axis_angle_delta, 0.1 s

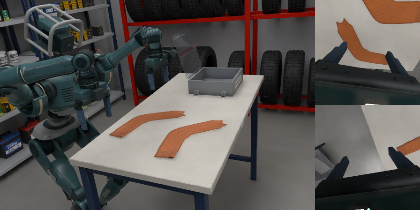R 522 -250 1011, 2 0 -100, 1 100 0, 104. L 505 152 1011, 3 1 -100, 2 -100 -1, 101. Base. Camera 1260 -849 1410, -57 73 -37, 81 58 -11

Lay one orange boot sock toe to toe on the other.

right position: 2.5 3.3 -2.2; rotation: -0.17 -0.85 -0.50 4.7; gripper: 8.9
left position: 3.7 1.5 -2.3; rotation: 0.22 -0.85 0.48 6.3; gripper: 8.9
base: 0.0 0.0 0.0
